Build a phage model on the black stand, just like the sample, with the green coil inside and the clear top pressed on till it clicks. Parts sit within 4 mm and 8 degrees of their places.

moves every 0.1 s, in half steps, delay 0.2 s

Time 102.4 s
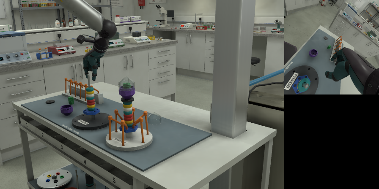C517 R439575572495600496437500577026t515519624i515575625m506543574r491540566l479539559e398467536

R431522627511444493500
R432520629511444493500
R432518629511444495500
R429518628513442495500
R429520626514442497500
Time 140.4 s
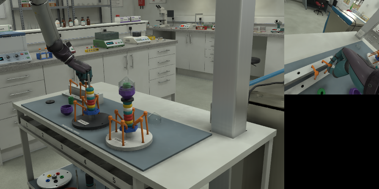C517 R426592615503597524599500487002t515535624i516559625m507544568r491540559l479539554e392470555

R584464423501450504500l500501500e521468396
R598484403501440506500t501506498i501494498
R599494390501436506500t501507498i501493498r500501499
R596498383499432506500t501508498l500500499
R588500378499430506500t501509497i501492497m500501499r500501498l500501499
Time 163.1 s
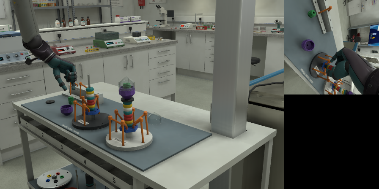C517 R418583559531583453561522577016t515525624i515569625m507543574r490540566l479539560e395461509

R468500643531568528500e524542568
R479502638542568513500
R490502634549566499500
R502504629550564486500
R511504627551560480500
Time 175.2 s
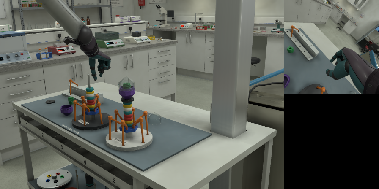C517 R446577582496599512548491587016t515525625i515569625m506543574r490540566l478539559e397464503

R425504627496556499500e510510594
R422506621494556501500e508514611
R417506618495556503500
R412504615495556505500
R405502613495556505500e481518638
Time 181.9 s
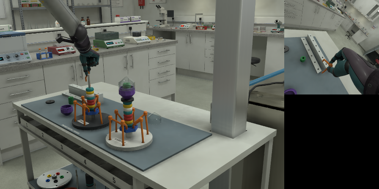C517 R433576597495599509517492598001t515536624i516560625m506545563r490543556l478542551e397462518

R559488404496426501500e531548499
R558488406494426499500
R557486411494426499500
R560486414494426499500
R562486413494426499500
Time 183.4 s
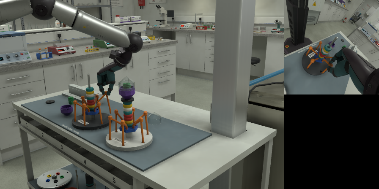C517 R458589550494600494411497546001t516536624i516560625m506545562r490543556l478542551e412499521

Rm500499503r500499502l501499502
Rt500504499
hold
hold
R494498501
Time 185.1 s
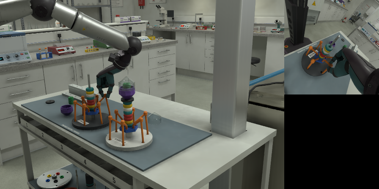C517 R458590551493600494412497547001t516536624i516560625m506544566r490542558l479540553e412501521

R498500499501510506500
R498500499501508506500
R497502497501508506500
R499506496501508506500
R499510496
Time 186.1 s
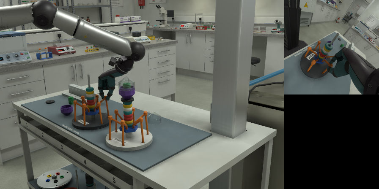C517 R458593550486599496417490555001t516536624i516560625m506544566r490542558l479540553e413508520

hold
hold
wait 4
Rt499504499m500500501r500500501l500500501
hold
hold
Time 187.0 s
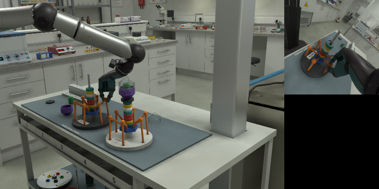C517 R458594550486599496417490555001t516536624i516560625m506544566r490542559l479540553e413509520

Rt500502499i500498499
Rt501500500i500499500r500500499l500500499
Rt501498500i500502500m500500499
R496500499t500496500i500504500
Rt500488500i500511500m500500502r500500502l500500502
Rt499480500i499518500m500499504r500499504l501499504
Rm500498504r500499505
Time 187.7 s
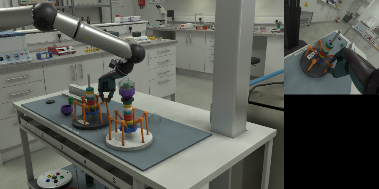C517 R458595550486599496417490555006t516533624i516563625m506544566r490542559l478540553e413509520

Rm500500505r500499504l501499504
Ri500502500r500499503l500500502
Rm500501503r500500502l500500502
Rr500500501
hold
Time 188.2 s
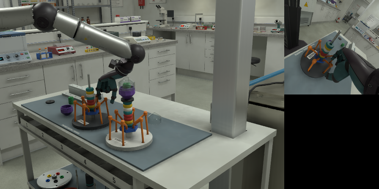C517 R458595550486599496417490555033t515514624i515580625m506543573r490540565l479539559e413509520

R498490500
R498476499
R494450501
R487422505
R469416524
R438432552498500499500
R411468576
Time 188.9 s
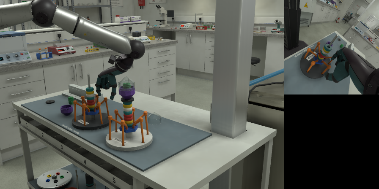C517 R458589550486599496417490555033t515514624i515580625m506543574r490540566l479539559e413504519

R396500590497500497500
R390524592
R390536590497500497500
R390540590
R388540592
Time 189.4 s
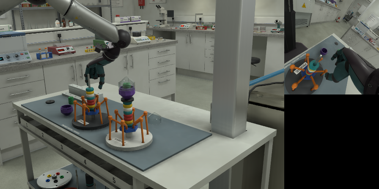C517 R443583563487599494417492555033t515514624i515580625m506543574r490540566l479539559e409486521

R388540592500498498500
R388540590499498496500e487488557
R388540590
R388542590499500496500
R390544592
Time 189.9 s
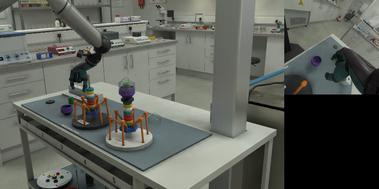C517 R421591581489599493416494555033t515514624i515580625m506543574r490540566l479539559e406481529

R392546591497500497500
R394546591
R392542591497500497500
R392540591
R388540592499500496500
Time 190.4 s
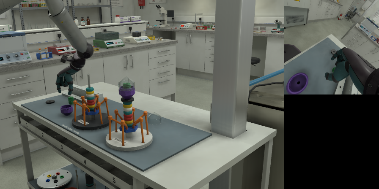C517 R400600600491599491416497555033t515514624i515580625m506543574r490540566l479539559e404483542

R397540584
R412536570e472528572
R438526550500500498500e476520555
R463514527
hold
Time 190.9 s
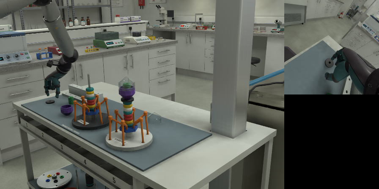C517 R380608617493599490416500555033t515514624i515580625m506543574r490540566l479539559e399488557

R494500501
hold
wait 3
R503498495
hold
hold
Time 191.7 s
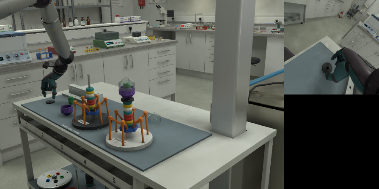C517 R375610621493599489416500555033t515514624i515580625m506543574r490540566l479539559e397489562

hold
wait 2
Rt500497501i500504501
Rt500490501i500512501
Rt500481501i500519500
Rt500479499i500520498
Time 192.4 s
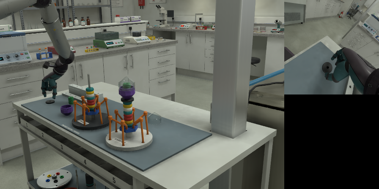C517 R376610621493599489416500555034t515513624i515581626m506543574r490540566l479539559e397489561

Rt501485497
hold
hold
Rt500499500
hold
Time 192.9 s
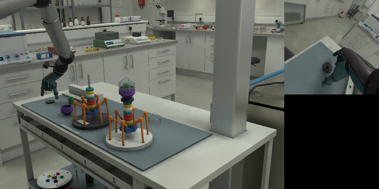C517 R376610621493599489416500555070t515489623i515603624m506543574r490540566l479539559e397489561

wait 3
Rt500512501i500488501
hold
Rt500513500i501488497
Rt500510495i500490489
Rt500512488i501488483
Rt500511484i500495490
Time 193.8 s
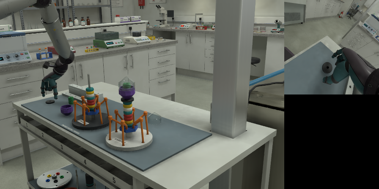C517 R376610621493599489416500555051t515500624i515590625m506543574r490540566l479539559e397489561

Rt500504491i501497493
Rt500502497i500501500
Rt500502500i500497499m500500499
Rt500502497i500499498m500500501
Rt499501500i500498499m499500500
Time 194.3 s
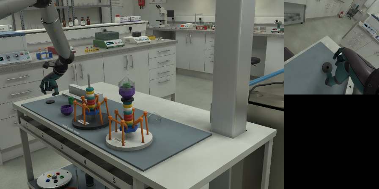C517 R376610621493599489416500555031t516514610i516579610m506543574r490540566l479539559e397489561

Rt500504499i501496498m500500498r500500498l500500498
R500506498t500500499i500501500m500501500r500500501l500500501
R500518498m500500501r500500501l500500501
R500532498
R500542498
R502544500
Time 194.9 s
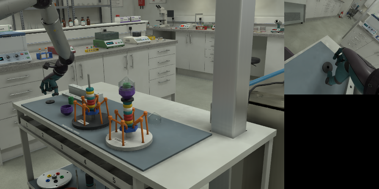C517 R376612621493599489416500555029t516516607i516577608m506544574r490540566l478539560e397490562

R502538500
R500528500
R500516498
hold
hold
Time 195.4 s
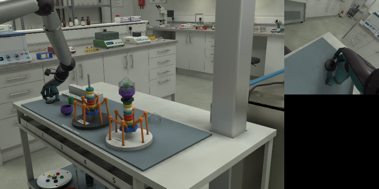C517 R376620621493599489416500555030t516516607i516578608m506543574r490540566l478539560e398497563

hold
Rt501503499i501495500
Rt501504499
Rt501506499i500495500
Ri500495500
Rt500500501i500498500
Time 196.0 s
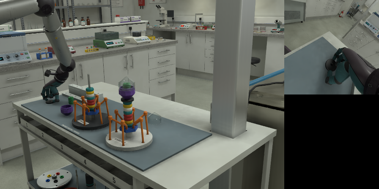C517 R376620621493599489416500555024t516519606i517574608m506543574r490540566l478539560e398498563

Rt500500499i501498499m500500499r500500499l501500499
Rt500503499i501496498m500500497r500500497l501500497
hold
Rt500505499i500495499m500500497r500500497l500500497
Rt500505499i501494499m500500497r500500497
Rt500506498i501493498m500500497r500500497l501501498
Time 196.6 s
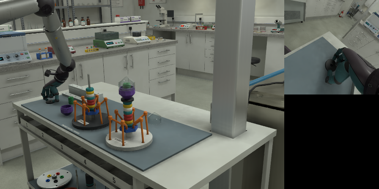C517 R376620621493599489416500555023t517520607i517572607m506543572r490540564l479539557e398498563

Rm500500497r500500497l501501498
R501498496
R504488493m500500497r500501497l500500498
R513476485500504500500
R532458462500508500500m500500497l500501498
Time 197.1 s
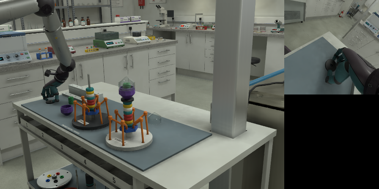C517 R376620621493599489416500555023t517520607i517572608m506543567r490540560l479540554e398498563

R551444439500514500500
R568430420500520500500m500501498r499501499l500501499
R576422414500522500500
R578420412500524500500
R578420412500522500500r500501499e503428409
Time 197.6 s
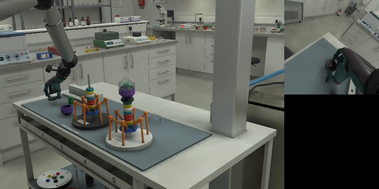C517 R383612614493599490420500560023t517520607i517572608m506544564r490541557l479541552e401490555

R579420409500522500500e495428411
R581418407500522500500e490430414
R580418405500522500500
R578416404500524500500
R581418407500524500500
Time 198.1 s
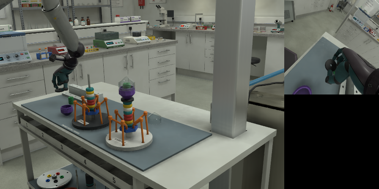C517 R398597596492599492430500572023t517520607i517572608m506545563r490542556l478541551e402475536

R582418411498524500500
R582420411499522502500
R581420409498522500500
R580420405500522500500
R578420405500524500500
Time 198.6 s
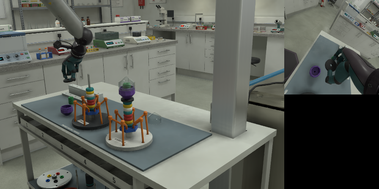C517 R415580579490599493443500582023t517520607i517572608m506545563r490542556l478541551e398463520

R578420405500524500500
R579424407500524500500
R583436406500524500500
R583456408500522500500e499504471
R564494430500518500500e514520480
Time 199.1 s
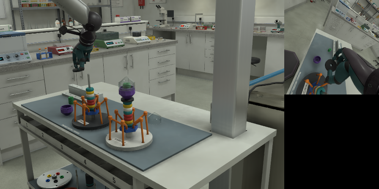C517 R431565560489599495456500590023t517520607i517572608m506545563r490542556l478541551e392457509

R539528456
R516538480
hold
hold
hold
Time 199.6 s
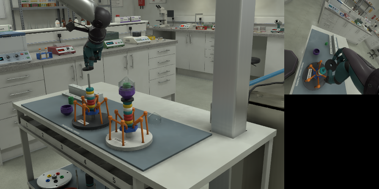C517 R443564548488599496467500594023t517520607i517572608m506545563r490542556l478541551e394460504

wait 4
R496498501
hold
hold
R496502499497500505500
R493506497496500507500
R495520497496500507500
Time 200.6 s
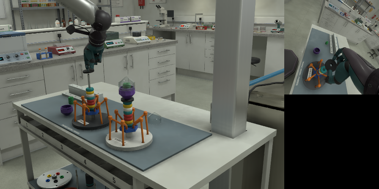C517 R443565547489599496467500594023t517520607i517572608m506545563r490542556l478541551e395460504

R496536499
R496560501
R496580501
R496578501
R496562501
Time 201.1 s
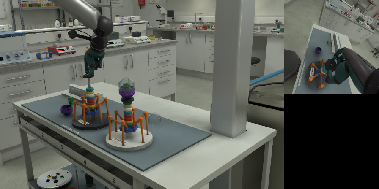C517 R442571547485599494467501594023t517520607i517572608m506545563r490542556l478541551e397464505

R496536501
R496518501500500500500
R496506501
hold
hold
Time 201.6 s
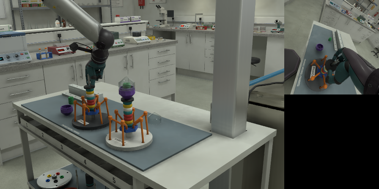C517 R442581547485599494467501594023t517520607i517572608m506545563r490542556l478541551e402471505

R496498501t500505498i500495499
Rt500502500i500498500
R496496501t500499500i500501500
Rt499497500i500503500
R498494499t499495501i499506500
R500488498t499490509i498514513m500499505r500500503l500499502
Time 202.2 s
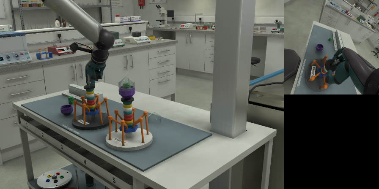C517 R442581547485599494467500594024t516519607i517572608m506545563r490542556l478541551e402471505

R508468500t499488514i499511515m500500506r500499504l500498505
R515444503t499491512m500500506r500500505l500499504
R508414506500498500500t500496506i501502503m500500506r500499505
R487402507500496500500i500502501m500499505r500500503l500500502
R450434508500490500500r500500502
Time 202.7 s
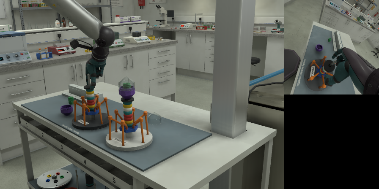C517 R443578547485599494467501594045t515506620i515587622m506544569r490542560l478540555e401469505

R416488510500484500500r500500502
R399544516500480502500l501500502
R401576525500478502500
R408592538500478502500r500499501
R415598551500478500500l500500501
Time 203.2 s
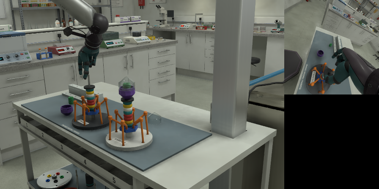C517 R434569549485599493460501592046t515505622i515589623m506543574r490541565l478540558e395460505

R424598561500478500500r500499501
R431598572500480500500
R440596578500480500500e539564563
R447594580500480500500
R457582572500482500500
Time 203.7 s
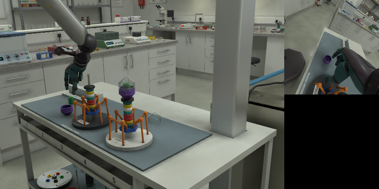C517 R418588559485598491447500585046t515505622i515589623m506543574r490540566l478540559e401468511

R465566560500486500500
R476540538
R486520520
hold
hold
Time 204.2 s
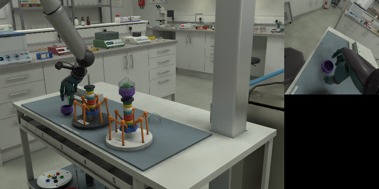C517 R410603572486598489438500578046t515505622i515589623m506543574r490540566l478540559e406480522

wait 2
Rt500498501i500502501
Rt500493502i500508502
Rt500487501i500513501
Rt500486500i500512499
Ri500507499
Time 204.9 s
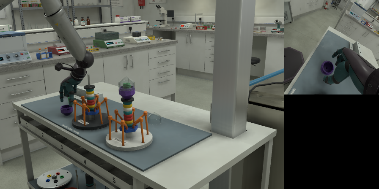C517 R410604573486598489437500578055t515500624i515596625m506543574r490540566l478540559e407480523

Rt500496499
hold
hold
hold
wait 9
R498502499t500502501i500499501
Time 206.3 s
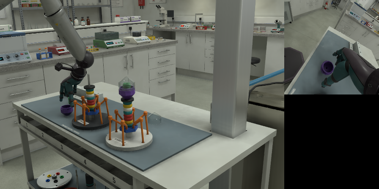C517 R410604573486598489437500578070t515488623i515603624m506543574r490540566l478540559e407480523

R498518500t500517501i500488501
R498536500t500516501
R498546500t500512500i500488500
R498544500i500496500
R496530499t500502499i500496500
Rt500501500i500494500r500500499
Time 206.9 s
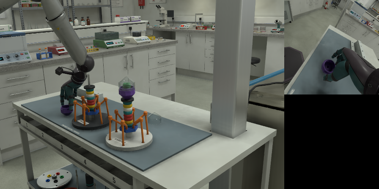C517 R410610574486598489437500578046t515505625i515589625m506543574r490540566l478540559e408484523

Ri500501500r499500500
Rt500505500i500497500r500500499
Rt500501500i500502500r500500501
hold
Rt500503500i500496500
Rt500503500i500496500
Rt500503500i500496500
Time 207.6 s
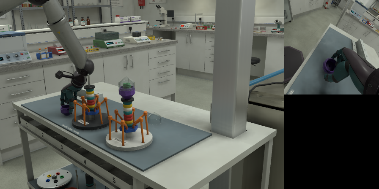C517 R409613573486598489437500578042t515507625i515586626m506543574r490540566l478540559e409487523

Rt500503500i500495500
Rt500503500
Rt500503500i500500499
Ri500496500r500500499
Rt501508499i501491499m500500498r500500497l501500498
R498492500t501512499i501486499m500500497
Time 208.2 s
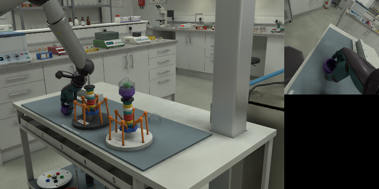C517 R409613574486598489437500578036t515511625i515581625m506543574r490540567l478540559e409487523

R498480500m500500497r500500497l501500497
R498456499t500514498i501486498m500500497r500500497
R496428499m500500497r500500497l500500498
R496398499m500500497r500500497l500500498
R498376499
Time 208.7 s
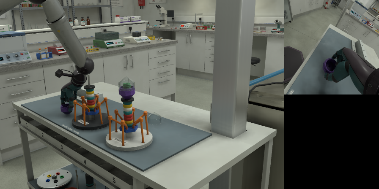C517 R410610574486598489437500578034t515512624i515579625m506543570r490540563l479540556e409485523

R503364493500502500500t501514499m500500497r500501497l500501498e447398486
R507358488500504500500
R518358481500510500500m500500497r500501498l500501498
R531364474500516500500
R547374462500524502500m500501498r500501498l500501498
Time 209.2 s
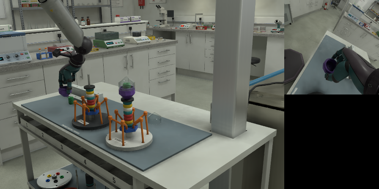C517 R410587573487599489438500578034t515512624i515579625m506543566r490540558l478541553e400467520

R564388448500530502500
R581406434500538502500
R594426420500544500500m500501500r499502499
R601442415500550500500
R606454411500552500500
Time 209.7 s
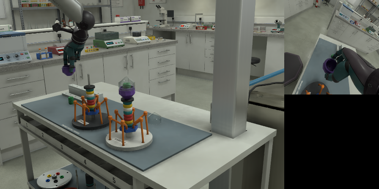C517 R420563566485599492451500587035t515512624i515579625m506544563r490542556l478542551e389453513

R596474420500546500500
R576500437500536500500
R548516460500524500500
R524516480
R508508492
